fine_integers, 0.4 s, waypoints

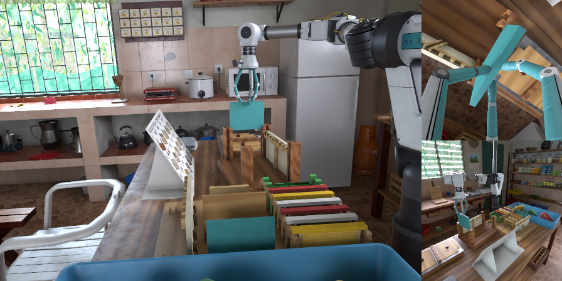R 174 -764 291, 2 -2 -100, -6 -100 2, 20, tips 0 -7 200, 18 12 200, -18 11 200. Base. Camera 634 544 496, -21 -94 -26, -97 22 -4
17360,-76365,29091,31197,-866,388,2037,0,-733,19955,1767,1167,20009,-1789,1146,19977,0,0,0

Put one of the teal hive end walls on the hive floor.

17666,-76419,28529,31140,-864,244,662,0,517,19595,1617,503,19786,-1543,585,19860,6,16,2
